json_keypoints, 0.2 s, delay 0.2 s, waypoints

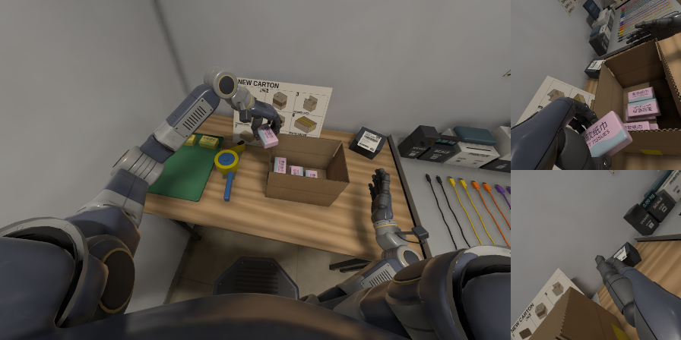R 409 -326 933, 73 68 0, 68 -73 0, 29, tips 55 104 75, 26 143 96, 5 153 102, -18 145 97, -40 123 85. L 545 -7 1005, 0 -6 -100, -40 92 -6, 46, tips 15 -16 124, 21 -78 125, 4 -78 125, -12 -78 121, -27 -74 109. Base. Head 3 56. Camera 104 4 1435, 56 3 -83, 6 -100 0
{"right": {"points": [321.4, -407.6, 932.9, 392.1, -307.6, 932.9, 425.8, -343.7, 932.8], "thumb": [54.9, 103.6, 74.8], "index": [26.5, 143.1, 96.4], "middle": [4.8, 152.8, 102.2], "ring": [-17.6, 145.3, 97.1], "little": [-40.0, 122.7, 85.4]}, "left": {"points": [544.3, 0.0, 1125.1, 531.5, 23.0, 1003.4, 557.8, -37.9, 1007.3], "thumb": [14.7, -16.4, 124.3], "index": [20.7, -77.7, 125.3], "middle": [3.7, -78.0, 125.4], "ring": [-12.3, -77.9, 121.3], "little": [-27.3, -74.4, 109.2]}, "base": [0.0, 0.0, 0.000], "head": [0.060, 0.978]}

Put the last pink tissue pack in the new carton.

{"right": {"points": [321.2, -407.8, 933.1, 392.1, -307.9, 932.9, 425.7, -343.9, 932.7], "thumb": [54.7, 104.0, 74.7], "index": [26.5, 143.5, 97.2], "middle": [4.6, 152.9, 102.2], "ring": [-17.5, 144.8, 97.5], "little": [-40.1, 122.4, 84.7]}, "left": {"points": [525.0, -120.9, 1125.0, 520.6, -103.4, 1003.6, 523.3, -154.7, 1007.0], "thumb": [15.7, -42.4, 118.3], "index": [20.6, -63.6, 123.3], "middle": [4.2, -70.1, 123.4], "ring": [-12.2, -73.3, 120.7], "little": [-27.2, -74.3, 109.2]}, "base": [-0.3, -0.1, 0.000], "head": [0.071, 0.967]}
